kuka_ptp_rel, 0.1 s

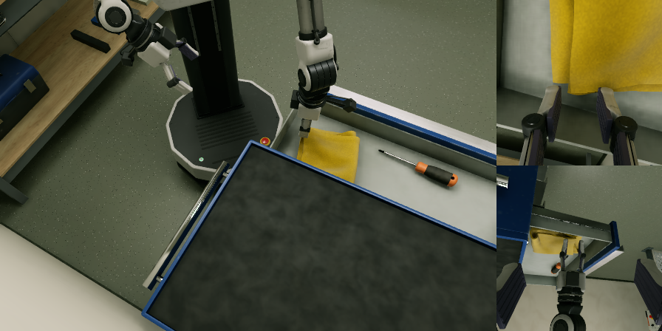R joints 156 -9 135 88 -40 -145, 440 -101 1081, 21 55 -81, -94 35 0, 96. L joints 124 -14 95 18 -33 -123, 558 152 913, -7 -2 -100, 87 -50 -5, 34. Torso joints 700. Camera 1087 -117 1766, -47 9 -88, 28 96 -5

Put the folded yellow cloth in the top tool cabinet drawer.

R: GRIP(96.0)
L: PTP_REL {A1 -0.29, A2 -0.10, A3 0.00, A4 0.14, A5 0.29, A6 -0.05}
